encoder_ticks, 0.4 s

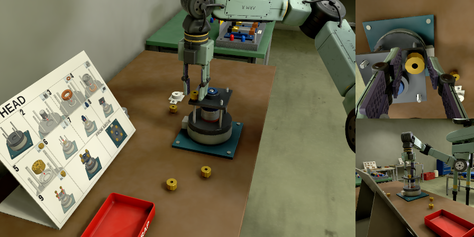R joints 68 114 -77 100 -64 97 132, 683 -105 183, 0 0 -100, 99 -10 0, 36. Torso joints 616. Base. Camera 451 713 643, 28 -79 -55, -95 -32 -1
2827,3344,1171,3188,1321,3154,3551,36,616,0,0,2048

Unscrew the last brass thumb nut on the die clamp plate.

2830,3357,1161,3189,1329,3143,3923,18,616,0,0,2048
